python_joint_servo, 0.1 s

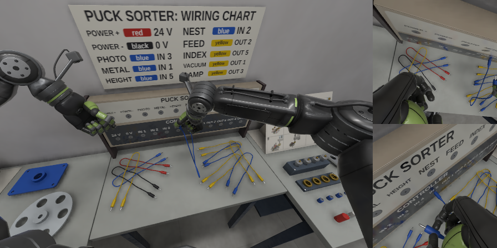R joints 100 8 -92 90 78 -71 135, 485 142 243, -8 67 -74, 75 -45 -49, 1, tips 19 35 106, 19 55 108, 7 45 63, -10 43 56, -22 42 51. L joints 123 89 -96 116 119 -90 106, 351 300 331, -5 -87 -49, -37 -44 82, 13, tips 17 -27 107, 17 -67 108, 6 -43 74, -10 -40 66, -22 -39 60. Torso joints 469. Base. Head 13 40. Camera 106 22 598, 74 17 -64, 23 -97 0
right.servo_j([1.742, 0.133, -1.600, 1.576, 1.364, -1.243, 2.358])
right.gripper.move(0.001)
right.move_thumb(0.019, 0.035, 0.106)
right.move_index(0.019, 0.055, 0.108)
right.move_middle(0.007, 0.045, 0.063)
right.move_ring(-0.010, 0.043, 0.056)
right.move_little(-0.022, 0.042, 0.051)
left.servo_j([2.141, 1.559, -1.679, 2.016, 2.079, -1.579, 1.842])
left.gripper.move(0.013)
left.move_thumb(0.017, -0.027, 0.107)
left.move_index(0.017, -0.067, 0.108)
left.move_middle(0.006, -0.043, 0.074)
left.move_ring(-0.010, -0.040, 0.066)
left.move_little(-0.022, -0.039, 0.060)
torso.move(0.469)
base.move(0.000, 0.000, 0.000)
head.move(0.228, 0.698)

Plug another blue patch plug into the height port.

right.servo_j([1.770, 0.094, -1.597, 1.564, 1.379, -1.327, 2.715])
right.gripper.move(0.000)
right.move_thumb(0.021, 0.052, 0.096)
right.move_index(0.022, 0.038, 0.096)
right.move_ring(-0.010, 0.044, 0.055)
left.servo_j([2.139, 1.559, -1.680, 2.017, 2.078, -1.577, 1.841])
left.move_ring(-0.010, -0.040, 0.065)
left.move_little(-0.021, -0.039, 0.060)
